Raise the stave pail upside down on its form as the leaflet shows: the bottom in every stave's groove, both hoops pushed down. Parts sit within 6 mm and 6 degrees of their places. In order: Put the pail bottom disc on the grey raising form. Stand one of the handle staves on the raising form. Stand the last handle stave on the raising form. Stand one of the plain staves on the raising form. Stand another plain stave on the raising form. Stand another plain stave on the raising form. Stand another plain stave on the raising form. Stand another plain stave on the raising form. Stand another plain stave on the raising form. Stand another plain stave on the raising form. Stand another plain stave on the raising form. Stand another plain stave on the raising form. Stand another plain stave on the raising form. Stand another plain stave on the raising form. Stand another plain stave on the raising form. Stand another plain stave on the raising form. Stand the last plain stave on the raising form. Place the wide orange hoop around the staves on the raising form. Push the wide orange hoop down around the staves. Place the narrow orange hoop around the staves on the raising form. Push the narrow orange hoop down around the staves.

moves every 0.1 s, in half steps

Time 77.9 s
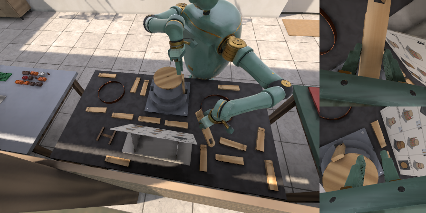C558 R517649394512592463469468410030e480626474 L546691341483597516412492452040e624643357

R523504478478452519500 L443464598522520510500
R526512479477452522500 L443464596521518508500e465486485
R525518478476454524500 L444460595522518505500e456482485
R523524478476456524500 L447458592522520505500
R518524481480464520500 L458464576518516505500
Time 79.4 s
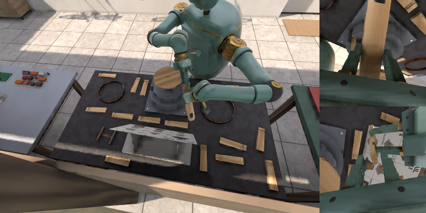C558 R524660383516584448527445421030e483646469 L528679372482589541405495469040e610639353

R502516490
R502510495500500500500
R501504497
hold
hold
R501498502500500500470
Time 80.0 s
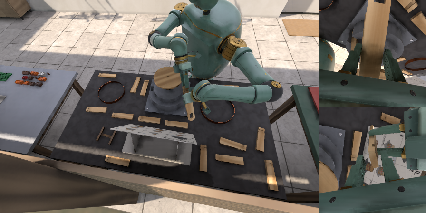C558 R524662382516584448527445421030e484647468 L528679372482589541405495469040e610639353

hold
hold
hold
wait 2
L501500502500500500516
hold
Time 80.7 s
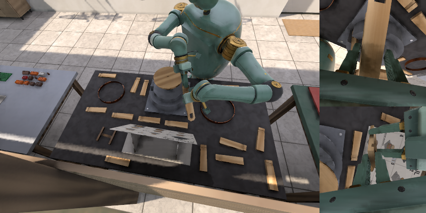C558 R524662382516584448527445421011e484647468 L528679372482589541405495469056e610639353

hold
hold
L503490497
L507474490
R487496506501500502500 L514470478495502502500
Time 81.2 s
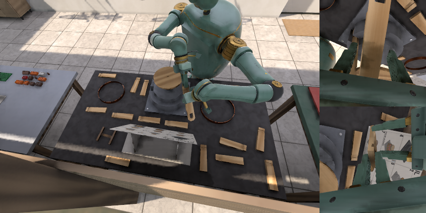C558 R524662382516584448527446421011e484647468 L529675370482590541405495469056e610639353

R463492515502496505500 L525480462489506509500
R434486519508492512500 L536498444483510512500
R413478515511488519500 L547520430483510510500
R401474510514486520500 L550536420484510507500
R399474509515484519500 L550544416482510504500
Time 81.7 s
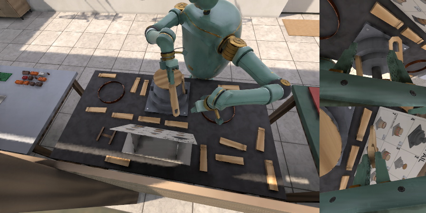C558 R502658386509590458542458420011e480641472 L540679352477593529404483479056e620641356

R399472511515484518500 L545548416483510501500
R398472513515482518500 L540552418485508500500
R399472515515480518500 L536554415487508499500
R400472517514478516500 L534556414486508498500
R402474527516476517500 L529556414485510496500
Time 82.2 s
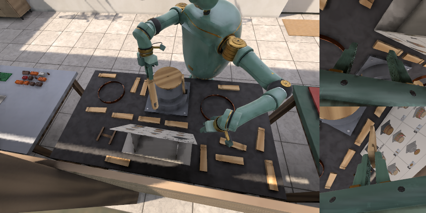C558 R475651390503596473562477425011e483629471 L551694329479596519402481490056e624643357

R407476542520470520500 L525556414485510496500
R424484561522462519500 L520558414487510495500
R454498578523458518500 L514560415486510493500e452500482
R485512588523456516500e419520559 L508564415484512490500
R520526592524454513500e418506575 L498564418483512488500
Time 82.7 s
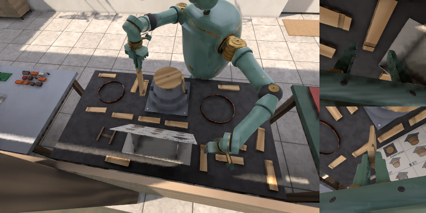C558 R462650409493599491588502452011e477625477 L555711306488599510401488503056e612644353

R547540589524454509500e435494574 L488568426483514486500
R562544573521456503500e458490557 L473566440484516483500
R556538551518466501500 L467556460486514484500
R539530528511482500500 L468538482491510491500
R525518513504492498500 L476518496494504496500
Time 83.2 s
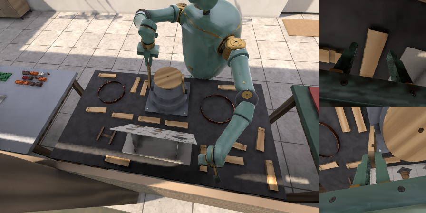C558 R474659422490600501598510481011e466625489 L549725294500600501401500515056e590650351

hold
L496500502
hold
hold
hold
R504512500499500503500 L500498500
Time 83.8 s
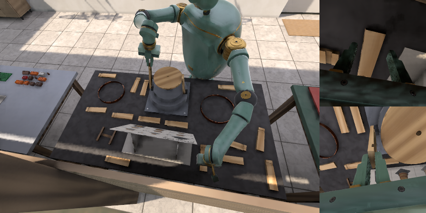C558 R475659422491600501598509482011e466626489 L548725294501600499401501515056e588651351

R506526499498500505500
R506544499
R507556501 L501500502
R507558501 L501510502
R504550500 L500522500
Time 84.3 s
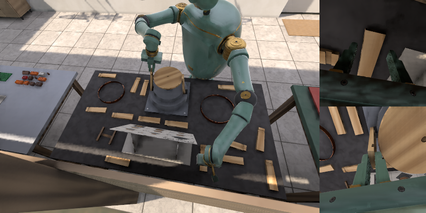C558 R477671422488599500598512482011e464635489 L548726294501600499401501515056e588651351

R504538500499498498500 L500530500500502500500
R504526500 L500532500
R504514500 L501528502
R507506501501500502500 L501524502
R507502501 L502516499
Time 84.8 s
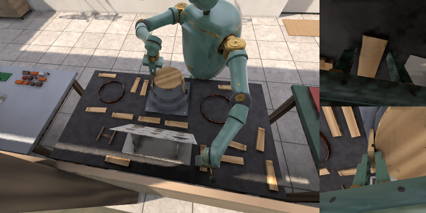C558 R478678422489599500598511482011e464640489 L548734294501600500401501516056e585656352

R506502499501500502500 L500508500
hold
hold
hold
R500500500500500500515 L501500502500500500474
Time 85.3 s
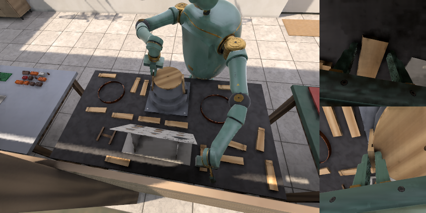C558 R478678422487599501598513482011e464640489 L548735294501600499401501516056e584657352

R500500500500500500512
R501500502
hold
R503490501 L500490500
R504476500 L500476500
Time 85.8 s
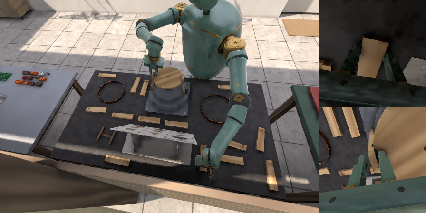C558 R478678422487599501598513482023e464639489 L548735294501600499401501516042e584656352

R508462499495504498507 L515458504503496503500
R509454496487508495500 L541444508511488506500
R517444488481510491500 L552438527524480513500
R522436477477512488500 L548434557535472519500
R532434468475514487500 L530434581539468524500
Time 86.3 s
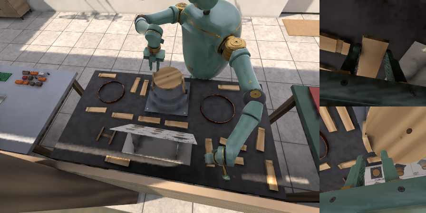C558 R482665418493599489597504474030e464633490 L557721300491599514400491501042e600649351

R539436465475514487500 L507436598538466525500
R546442461475512487500e512498483 L485438603534470526500
R552450459474510486500e514504478 L469440602529472526500
R555458457476510485500 L459442598527474525500
R561464455476508485500 L453442594525476526500
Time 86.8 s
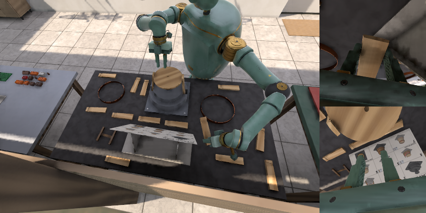C558 R494650407503594466592484464030e468631485 L552705326462586533409472468042e624645357

R564472453476506485500 L447440588522478525500
R566480452476506485500 L442438586521478526500
R565490451475506483500 L441436582519476527500
R565500451474506481500 L440434580519476527500
R557508452474506481500 L443432577518476529500
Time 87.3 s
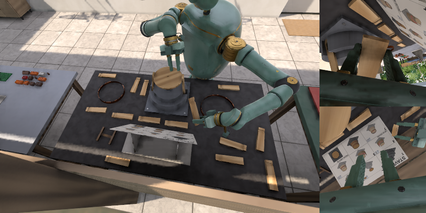C558 R512645394514583446586462465030e474637477 L536689349436568535427460444042e635644363

R545516458477504482500e507534490 L446432575516476530500e531506521
R530516469482504484500e512556488 L459440565512480525500
R516512482486502489500 L476456548507488516500
R506510489 L488476527
R502504495497500499500 L494488511502500504500
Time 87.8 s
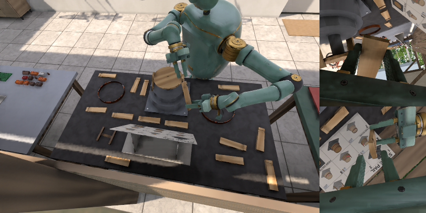C558 R519649386521572434579448468030e476649474 L527676363420553530444454431042e640645367

hold
hold
hold
R502510495498500501500
R507518486497498503500
